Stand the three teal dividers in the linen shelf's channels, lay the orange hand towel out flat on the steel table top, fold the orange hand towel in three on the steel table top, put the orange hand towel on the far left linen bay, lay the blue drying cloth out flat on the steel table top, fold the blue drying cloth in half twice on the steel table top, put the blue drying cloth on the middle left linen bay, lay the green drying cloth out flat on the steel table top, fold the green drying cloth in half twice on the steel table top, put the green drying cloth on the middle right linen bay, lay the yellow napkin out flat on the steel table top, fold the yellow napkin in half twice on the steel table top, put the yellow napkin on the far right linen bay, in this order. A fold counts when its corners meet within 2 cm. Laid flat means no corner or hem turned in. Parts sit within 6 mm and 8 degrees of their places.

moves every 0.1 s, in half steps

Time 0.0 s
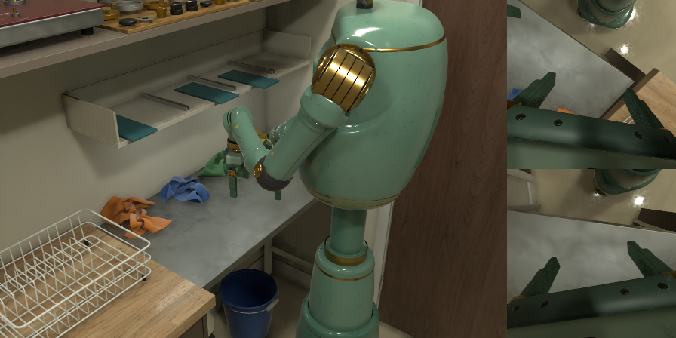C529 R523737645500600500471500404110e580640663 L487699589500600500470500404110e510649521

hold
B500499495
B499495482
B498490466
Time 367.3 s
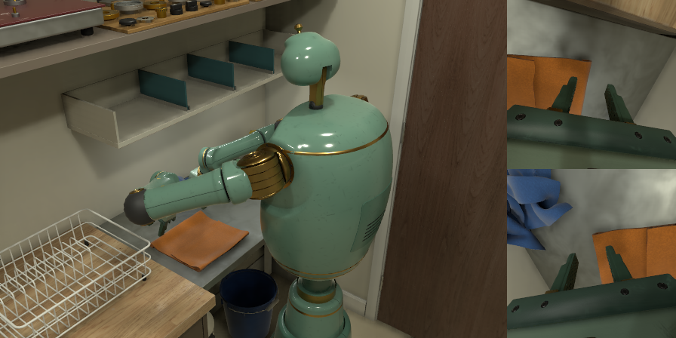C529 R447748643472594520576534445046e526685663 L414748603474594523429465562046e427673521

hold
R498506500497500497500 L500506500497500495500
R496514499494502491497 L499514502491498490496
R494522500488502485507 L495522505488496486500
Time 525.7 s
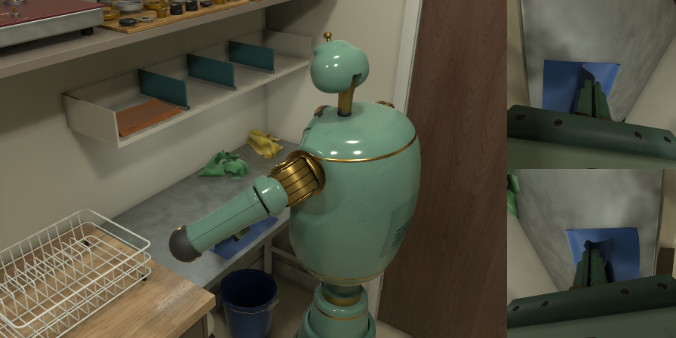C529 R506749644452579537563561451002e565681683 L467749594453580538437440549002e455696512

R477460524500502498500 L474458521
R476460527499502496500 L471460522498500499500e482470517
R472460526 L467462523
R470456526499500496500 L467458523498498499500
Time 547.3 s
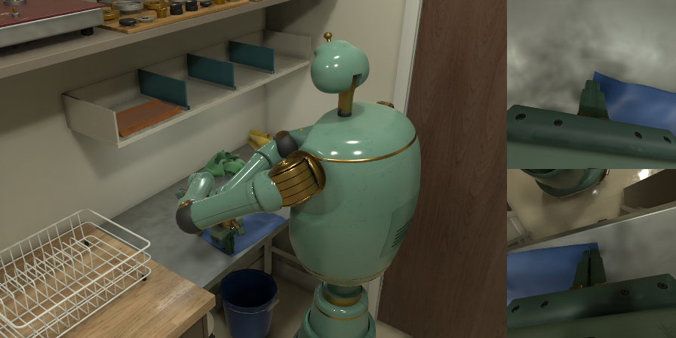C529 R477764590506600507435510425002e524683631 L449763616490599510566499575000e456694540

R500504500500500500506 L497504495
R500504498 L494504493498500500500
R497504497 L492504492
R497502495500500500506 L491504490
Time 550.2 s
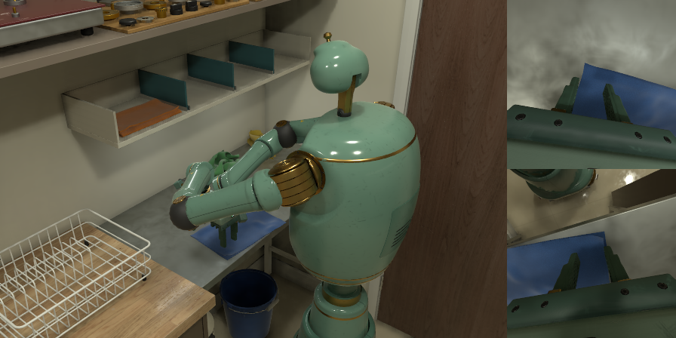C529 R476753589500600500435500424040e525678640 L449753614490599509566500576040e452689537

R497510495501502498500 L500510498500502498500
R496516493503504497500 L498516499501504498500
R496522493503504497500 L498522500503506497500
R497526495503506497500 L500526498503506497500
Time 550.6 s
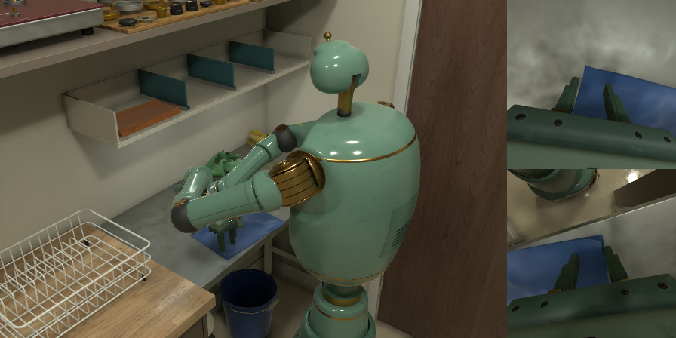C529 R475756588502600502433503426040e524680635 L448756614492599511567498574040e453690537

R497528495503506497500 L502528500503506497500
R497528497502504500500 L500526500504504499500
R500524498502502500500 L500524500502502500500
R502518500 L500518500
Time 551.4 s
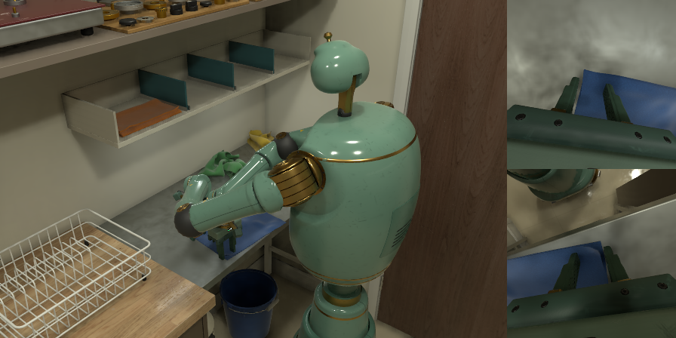C529 R475764587503600504430505428040e524684630 L448764614493599513570496571040e455694536

hold
R502504500501500498500 L501504498503500497500
R502504500505500495495 L502504500505500495496
L502504501505500495500
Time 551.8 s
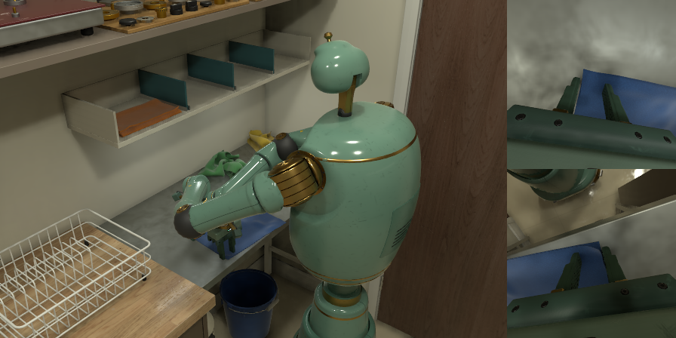C529 R475764587505600505431507428035e524684629 L448764614494599514570494571037e455694535

R503504503503500497495 L505506503505500495494
R505504505503500497500 L508506506503500495500
R506504507503500495494 L512506507503500495490
R508504508503500495500 L513506509505500495490
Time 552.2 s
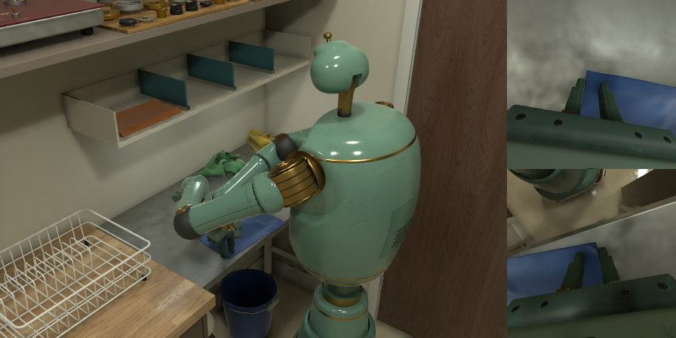C529 R475764587507600507431510429026e524684627 L448763614496599516570491571024e455694535

R506504509503500497500 L511506510505500495500
R506504509
hold
hold
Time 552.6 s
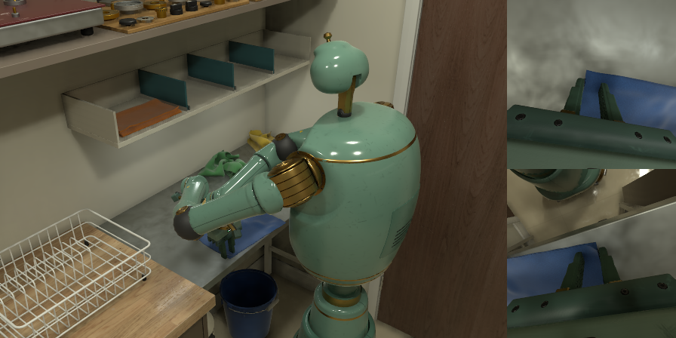C529 R476764588507599508431511429025e524684628 L448763614497599517569490571025e455695534

R504504507501500498503 L510506508503500497504
hold
L505506505503500497495
R501504504502500500496
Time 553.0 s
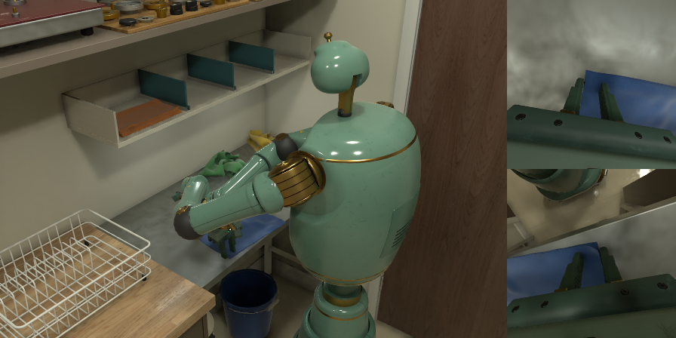C529 R476764588508599508431511429028e524684628 L449763614497598517569489571026e455695535

hold
hold
R501496504499500502505 L505500505498500500504
R501490504495500505516 L505492505493500506515
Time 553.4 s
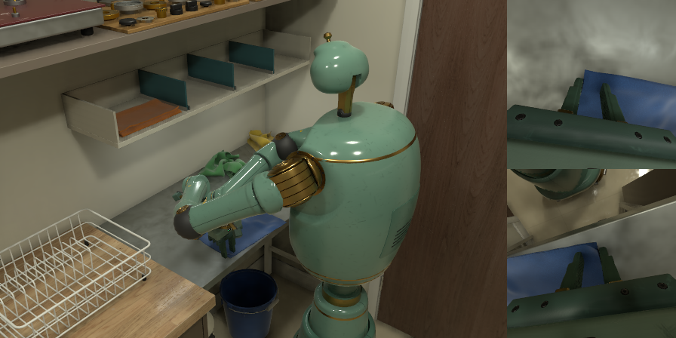C529 R476763588506600507431509429040e524684629 L449763615496599515570491571041e455695535

R503490505493500506500 L503490503494500508500
R507494504495500505511 L505492505495500505511
R508498506497500503500 L505498505497500503500
R508500506497500503500 L506502507497500503500
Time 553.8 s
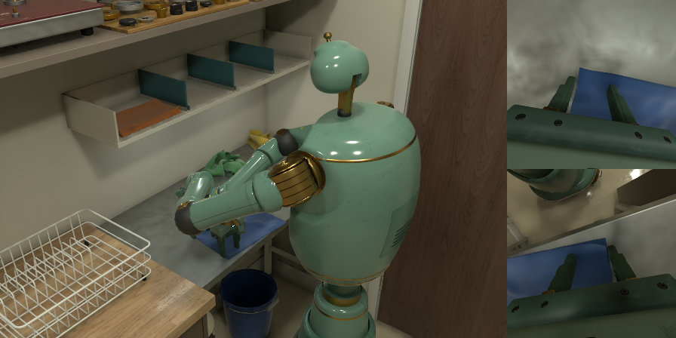C529 R477762590503600503430504428052e525683635 L450762616493599512570497572052e455694538

R505506505 L505506505
R502508501 L505508503
R500508500 L502508500
R500506500500500500496 L501506498500500500494
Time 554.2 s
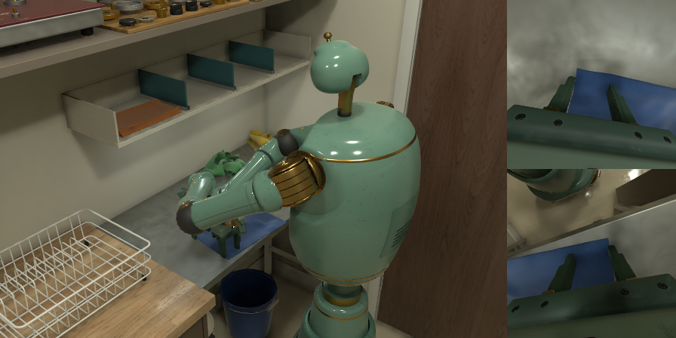C529 R477763590502600502430503428052e526684636 L451763617492599511570498571050e456694540

R502506501 L502504500
R505506503500500498490 L504504501500500500497
L505504503
R505506505501500498497 L505504503501500498495
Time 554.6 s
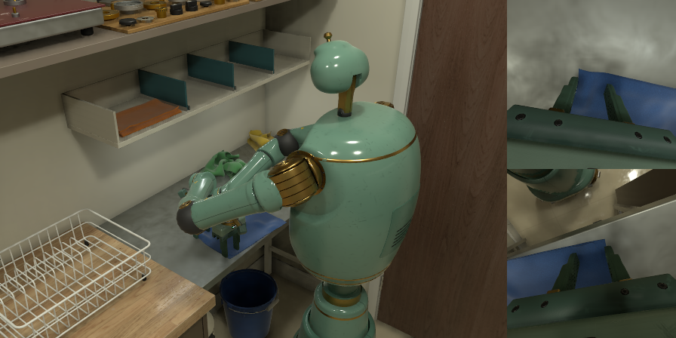C529 R478763590502600502430503428040e526684636 L451763617492599511570498572039e456694540

R505506505 L503504503
R506506507502500500495 L503504503500500500496
R506506507 L505504503
R505506505501500498500 L505506503501500498500
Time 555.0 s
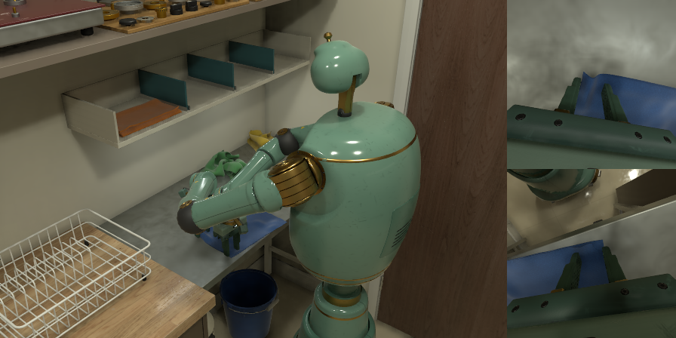C529 R479764591502600502430503428035e526684637 L452763618492599511570498572035e456694541

R505506503
hold
hold
R502504501495500503504 L505506503502500500495
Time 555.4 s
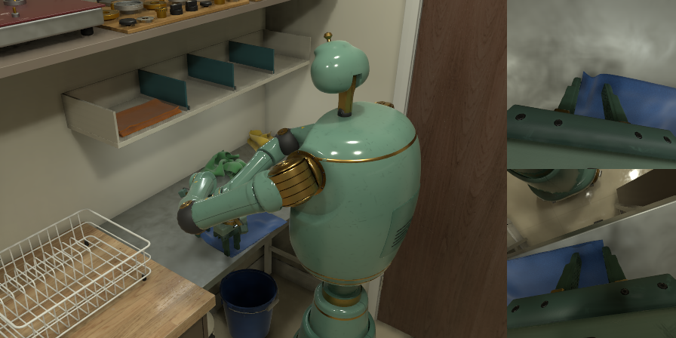C529 R479763591502600502430503428035e526684638 L452763618492599512570497572034e456694541

R502504501490500509500 L505506505501500498490
R502502501492500508497 L507506504501500498500
L507506502501500498494
R500504500 L505506503
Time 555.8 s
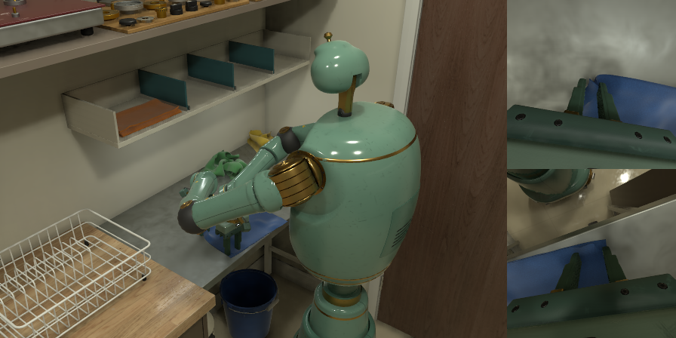C529 R479763591497600497430496428036e528685642 L453763619493599513570495572019e456695541

L505506503503500497495
L505506505
L505506505503500497495
L505506505
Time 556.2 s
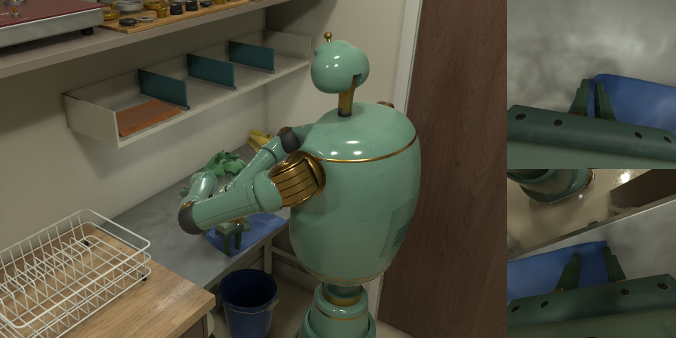C529 R479763591498600498430497428036e528685642 L454763620495599515570493571011e457695541

L505506503503500497497
L505506503503500495500
L503504503
L503504503
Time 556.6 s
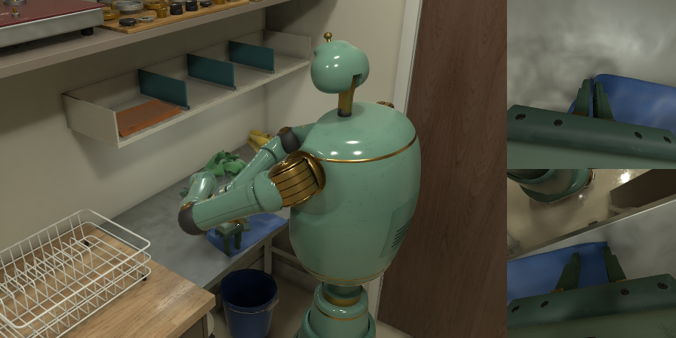C529 R479763591498600498430497428036e528685642 L454764621497599516570491571007e457695541

hold
L502504501
hold
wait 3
R497504497500500500508
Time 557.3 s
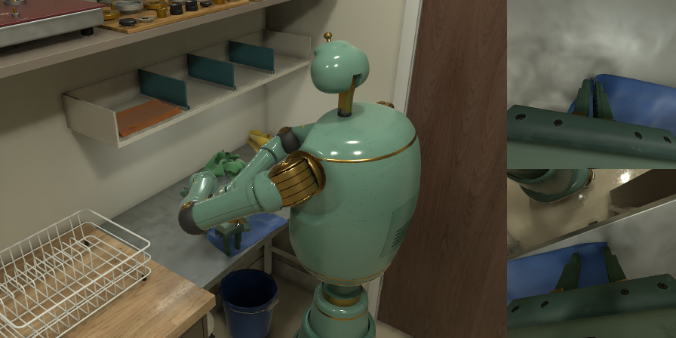C529 R479763591498600498430497428036e528685642 L455764621497599516570491571007e457695541

R495504495500500500517
R492504494
R492504494
R495506495502500500500
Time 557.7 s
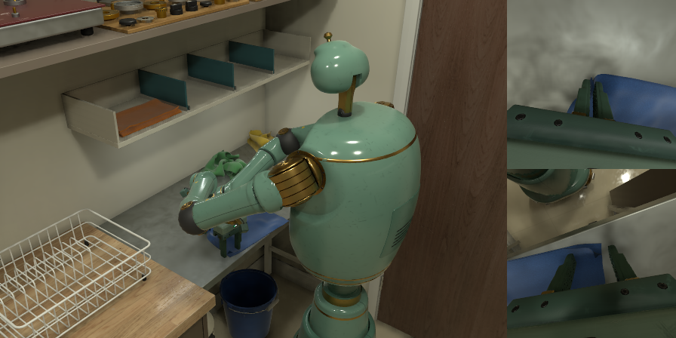C529 R478763590498600498430498428053e527685640 L455764621497599516570491571007e457695541

R499506496505500497500
R500506498507500494500
R500506500505500495496
R502506500503500495500
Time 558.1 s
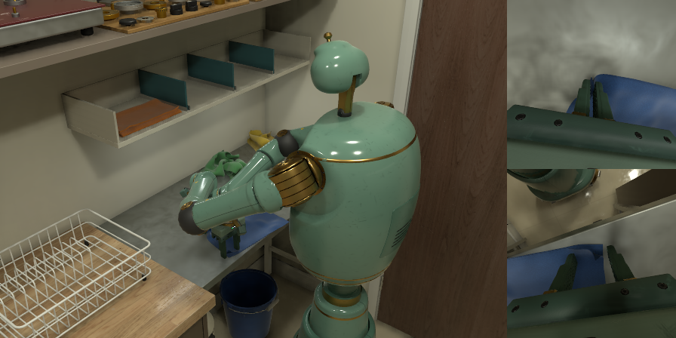C529 R477764590503600503430504428049e526684636 L455764621497599516570491571007e457695541

R502504501501500498496
R503504503
R505504505502500500494
R505504505
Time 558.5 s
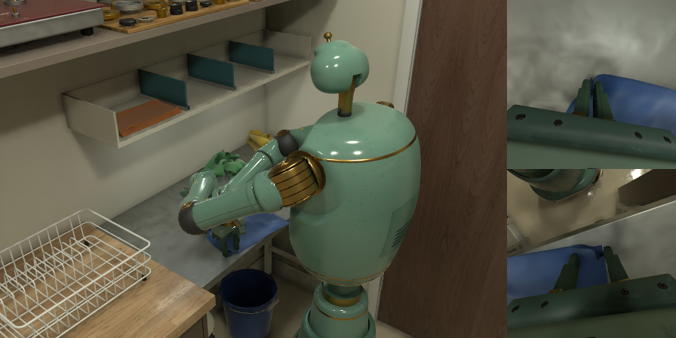C529 R478764591504600504430505429040e526684635 L455764621497599516570490571007e457695541

R505504503500500500496
R505504505
R505504505
hold
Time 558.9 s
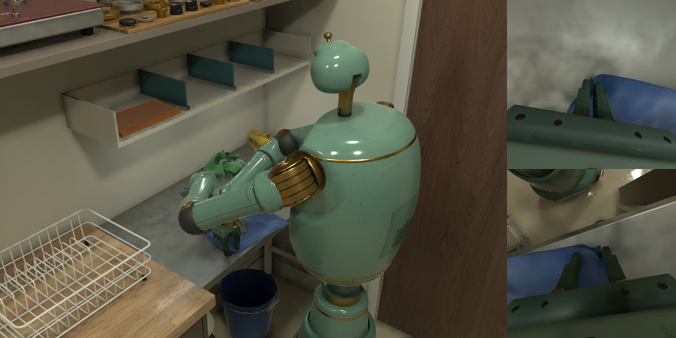C529 R479764591504600504430505428036e526684636 L455764621497599516570490571007e457695541

hold
hold
R500504500502500500504
R502504501502500500495
R505504503
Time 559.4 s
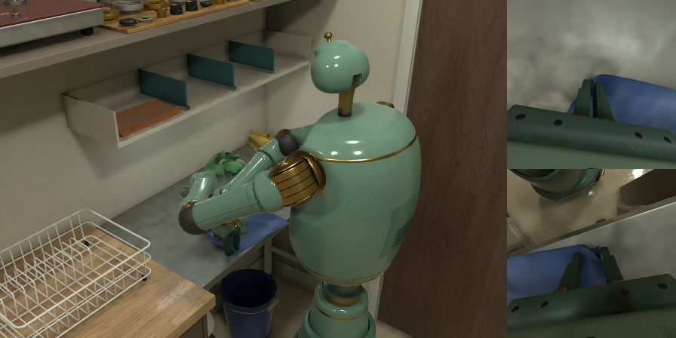C529 R479764591504600505430506429031e526684636 L455764621497599516570491571007e457695541

R505504503500500498495
R505504505
R505504505501500498495
R505504505
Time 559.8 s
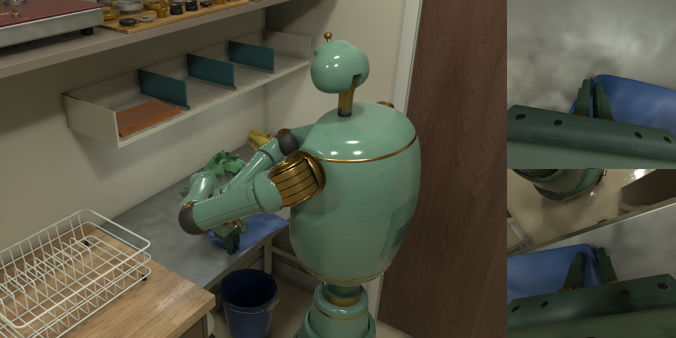C529 R480764592505600505430507429021e526684637 L455764621497599516570490571007e457695541

R503504503502500500495
R505504505503500497500
R505504505503500497495
R505504505
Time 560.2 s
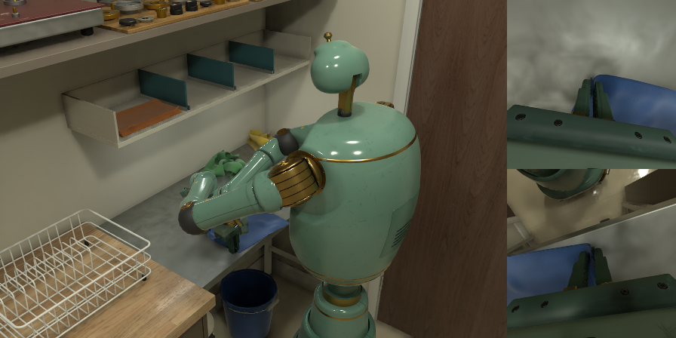C529 R481764593507600507430510429011e526684636 L455764621497599516570490571007e457695541

R505504505501500498497
R505504505
R503504503500500500495
R503502503500500500495
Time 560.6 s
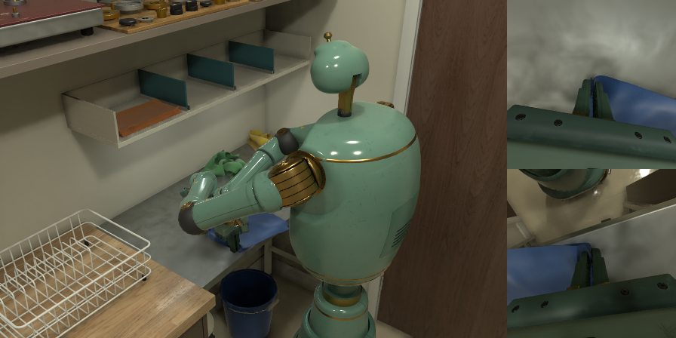C529 R481764594507599507431510429006e526684637 L455764621497599516570490571006e457695541

R503502503
hold
hold
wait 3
R500500500 L497502497
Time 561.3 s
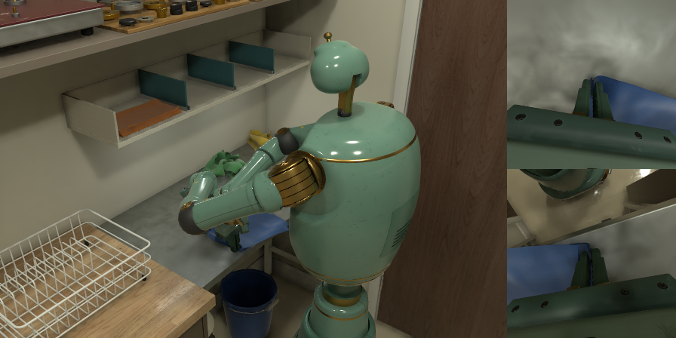C529 R481764594508599507431511429006e526683637 L455764621497599516570490571006e457695541

R500498500499498502500 L495500495500498502500
R498494500499496502500 L492496492499496502500
R498492499497494503500 L489492490499494502500
R496494499497494503500 L487492491499494502495
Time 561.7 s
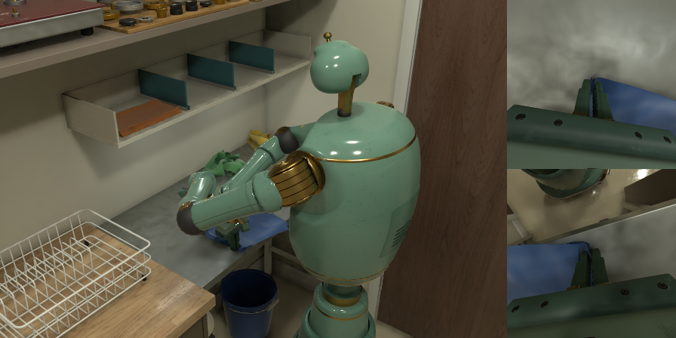C529 R481763594505600506433508426005e526683639 L453762619495599515567492573006e456695540

R496496499499494502500 L485494489498494500500
R494498500 L482498488498494500500
R493498498500496500500 L481500488
R491498498500494500500 L482498488500496500500
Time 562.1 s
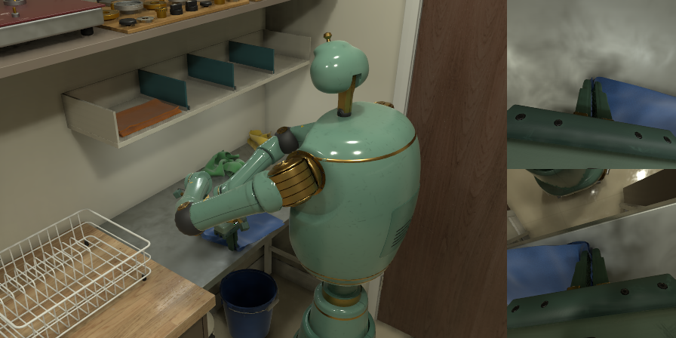C529 R479762594505600506435508424005e526683638 L449762617494599514565493576004e455694538

R491498498498494500500 L484498487500494500500
R489498497498494500500 L485498489500494500500
R489498497500496500500 L483500490500496500500
R488498495500496500500 L482498488500496502500
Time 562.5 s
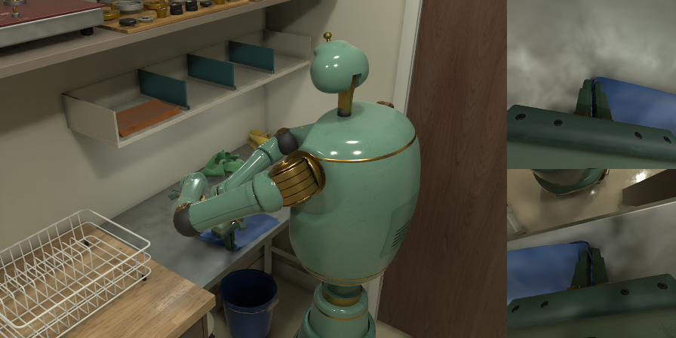C529 R477762593505600505438507422005e525683636 L445762614494599514562492578004e454693536

R488498495500496500500 L482498488500496502500
R488498495500496500500 L483498490500496500500
R486498493 L483498490
R485498491500498502500 L485498489500496500500
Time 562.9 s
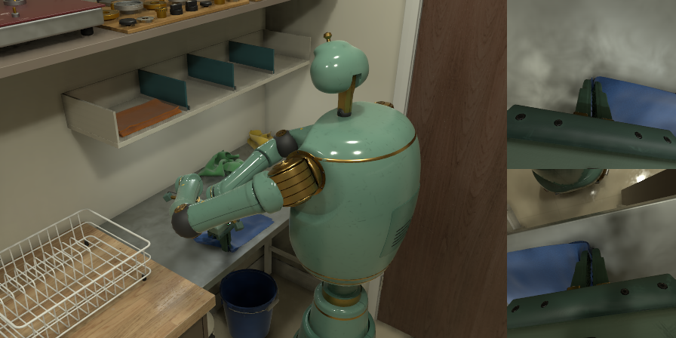C529 R474762592505600505440507420005e525683633 L441761612494599514560492580004e454693534

R485496491500496502500 L487498491
R487496491 L492498492
R492498494 L495498495
L498500499498498500500
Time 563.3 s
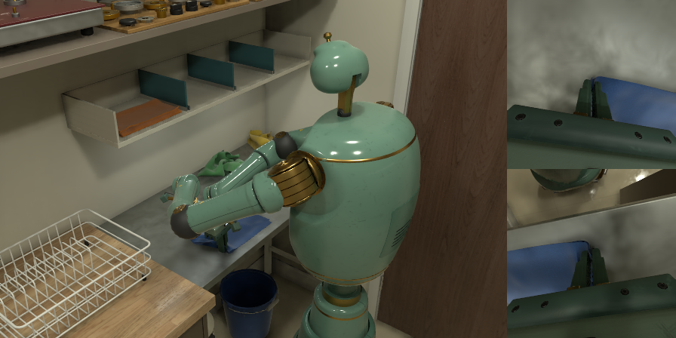C529 R471761590504600506441507419005e524683629 L439761610493599514559492580004e453692532

hold
R500500500
hold
hold
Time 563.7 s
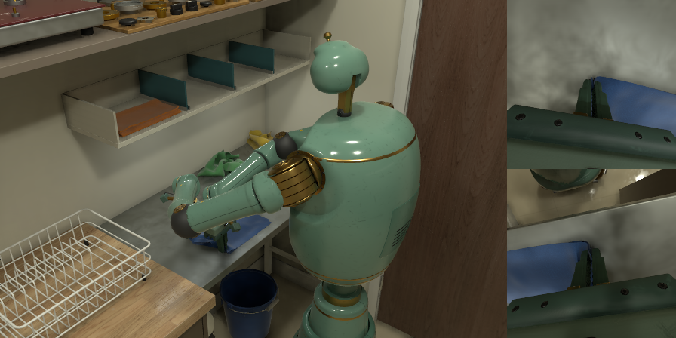C529 R471761590504600506441507419005e524683629 L439761611493599513558493581004e453692533

R504496501 L502496501
R507492504 L505490505
R509490510498500500500 L511486510499500502500
R509488512497500503500 L512484514497502503500
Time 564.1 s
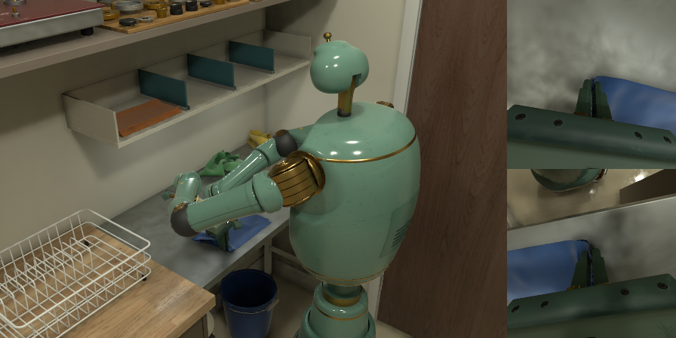C529 R473760592503600505441506419005e524683632 L441759612492599513559494581004e453692534

R510484514495500503500 L513482517497502503500
R512482514 L515480517497500503500
R514482513496502501500e505482534 L517478516495500503500
R514482513497502503500e506482533 L515478517495500503500
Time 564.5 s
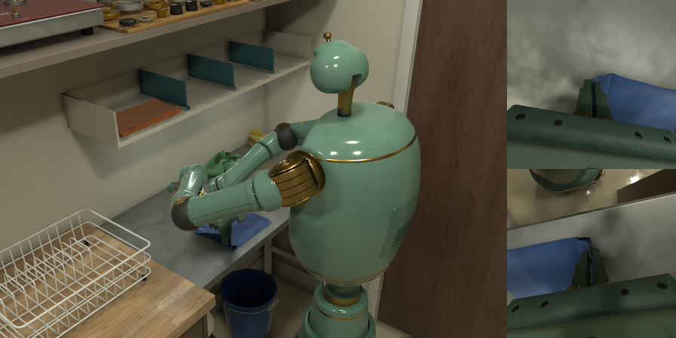C529 R475756595501600502441502420005e525680639 L444755616490599510559498580004e453690538

R514482513497500503500 L513478517497500503500
R512482514495500503500 L513478517497502503500
R514482515 L514478515497502503500
R514480515497502503500 L514478515495500503500
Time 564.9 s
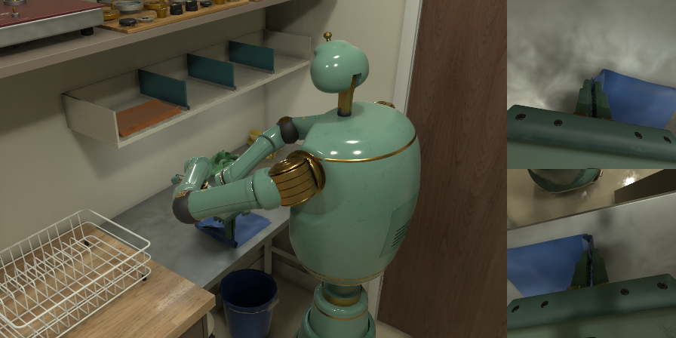C529 R477753598499600499440499420005e527677647 L446751619489599508560501580004e453687543

R514482515497502503500 L515478517495500503500
R514484515494500501500 L513478517497500503500
R512484515494500501500 L513478517497500503500
R510482516497500503500 L513476517497500503500
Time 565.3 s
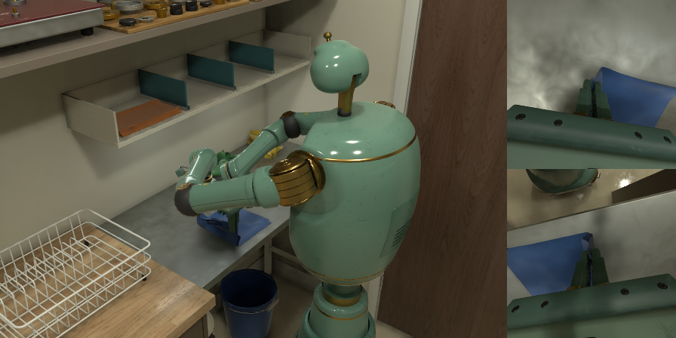C529 R480749601497600496440495420005e530675654 L449746623486599505560505580004e454685548

R510482516497500503500 L515476517497502503500
R512482515497502503500 L515478517495502505500
R514482513497502503500 L515478517
R514482513497500503500 L515480517497500503500
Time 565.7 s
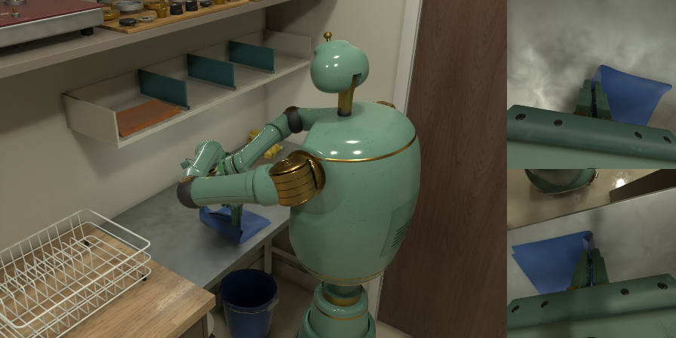C529 R483745605494600493439491421005e534673660 L452741627484599502561508579004e455682553

R512482514496500501500 L515478517495500503500
R512482514496500501500 L515478517495500503500
R512484514497500503500 L514480515497502503500
R511484512497500503500 L512482514497502503500
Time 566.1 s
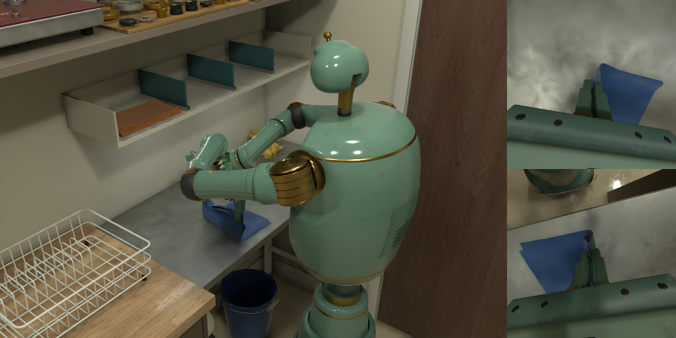C529 R485741608492599491439488421005e537671665 L455737631482598499561512578004e457679559

R511488510 L509486510
R508492506498500500500 L508490506
L505494503
R500498500
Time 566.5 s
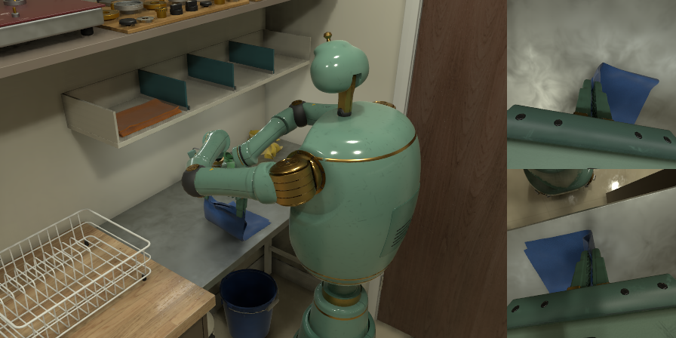C529 R486740609492599489439487422005e539671667 L456735632481598498561513578004e458677561

hold
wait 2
R501500498 L499498496 B500499500
R500500494 L499498494 B501498500
R499498490 L499500490 B502496500
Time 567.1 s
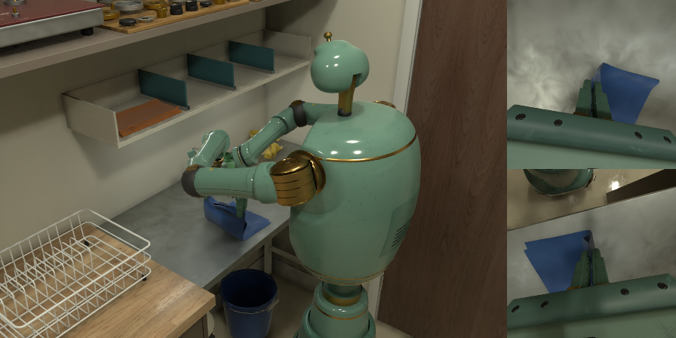C529 R486740609492599489439487422005e539671667 L456735632481598498561513578004e458677561

R497498486 L499500488 B503494500
R496500485 L496500485 B503492500
R497500482 L495498481 B504491500
R496498476 L496498476 B505490500
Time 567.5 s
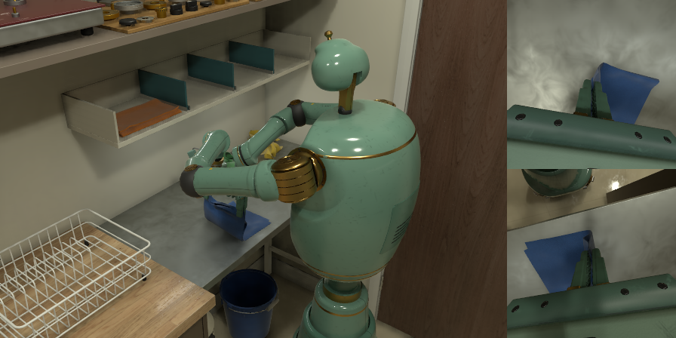C529 R486740609492599489439487422005e538671668 L456735632481598498561513578004e457678561

R494498475 L495500474 B505488500
R495500472 L495500472 B506487501
R497500472 L495500472 B507487501
R494500470 L494500470498500500500 B507486500
